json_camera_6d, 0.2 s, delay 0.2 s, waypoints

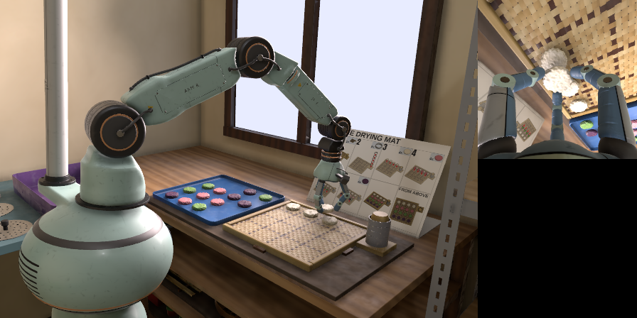R 272 146 1283, -3 96 27, -97 -9 21, 46, tips 0 -30 146, 27 16 147, -27 15 146. Base. Camera 1349, 2 -96 -26
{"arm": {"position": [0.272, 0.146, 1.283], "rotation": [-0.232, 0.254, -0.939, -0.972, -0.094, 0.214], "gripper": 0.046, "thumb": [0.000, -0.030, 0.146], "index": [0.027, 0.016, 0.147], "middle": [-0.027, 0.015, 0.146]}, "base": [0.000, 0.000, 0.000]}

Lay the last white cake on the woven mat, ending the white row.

{"arm": {"position": [0.327, 0.179, 1.228], "rotation": [-0.230, 0.253, -0.940, -0.973, -0.091, 0.213], "gripper": 0.032, "thumb": [0.000, -0.022, 0.143], "index": [0.016, 0.009, 0.142], "middle": [-0.016, 0.010, 0.143]}, "base": [-0.001, 0.000, 0.000]}
